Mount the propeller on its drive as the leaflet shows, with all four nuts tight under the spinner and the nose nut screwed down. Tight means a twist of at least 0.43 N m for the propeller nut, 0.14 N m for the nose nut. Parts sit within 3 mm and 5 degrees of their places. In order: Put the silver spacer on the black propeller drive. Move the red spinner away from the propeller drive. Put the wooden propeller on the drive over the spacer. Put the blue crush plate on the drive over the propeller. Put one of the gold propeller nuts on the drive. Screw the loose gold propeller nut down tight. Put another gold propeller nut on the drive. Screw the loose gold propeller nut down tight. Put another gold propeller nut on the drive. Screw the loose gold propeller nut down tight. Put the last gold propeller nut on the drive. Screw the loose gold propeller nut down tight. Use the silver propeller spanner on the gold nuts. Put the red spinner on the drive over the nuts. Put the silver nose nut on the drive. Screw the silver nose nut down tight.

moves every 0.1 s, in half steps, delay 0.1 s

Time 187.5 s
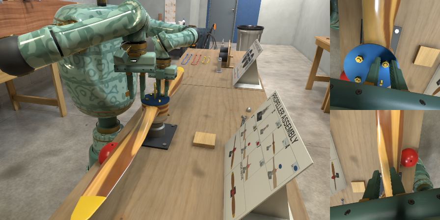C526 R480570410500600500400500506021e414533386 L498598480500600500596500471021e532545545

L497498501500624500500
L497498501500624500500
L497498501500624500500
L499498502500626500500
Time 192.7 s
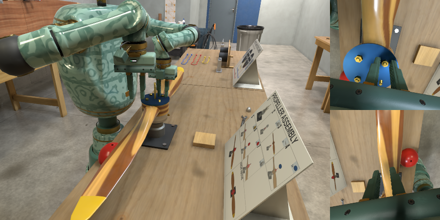C526 R480570410500600500400500506021e414533386 L498598480500600500596500471021e532544545

L499500502500504500500
L499500502500542500500
L499500502500586500500
L499500502501610498500
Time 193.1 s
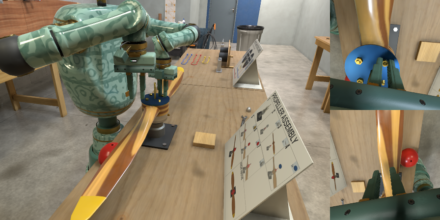C526 R480570410500600500400500506021e414533386 L498598480500600500588500453012e532543544

L501500503501614498500
L501500503500614500500
L499500502500614500500
L500500500501614498500
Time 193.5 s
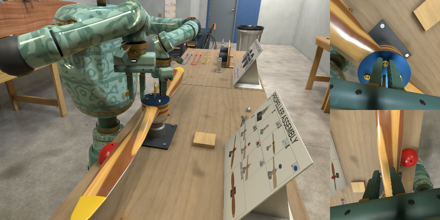C526 R480570410500600500400500506021e414533386 L498598480500600500516500401012e532535544

L500500500501614498500
L500500500500616500500
L500500500500616500500
L500500500500614500500
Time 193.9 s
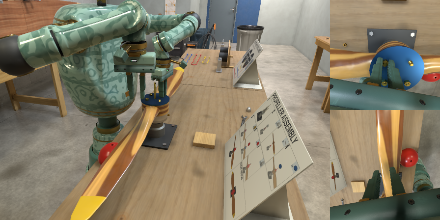C526 R480570410500600500400500506021e414533386 L498598480500600500447500415012e532530543

L500500500498614499500
L500500500498614499500
L500500500500614500500
L500500500500614500500
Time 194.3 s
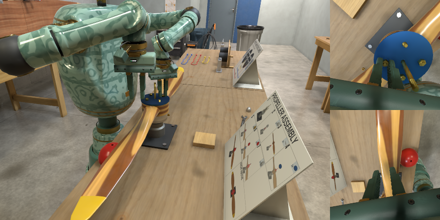C526 R480570410500600500400500506021e414533386 L498598481500600500402500482012e531525542

L500500500500614500500
L500500500500614500500
L500500500500614500500
L499498502500616500500
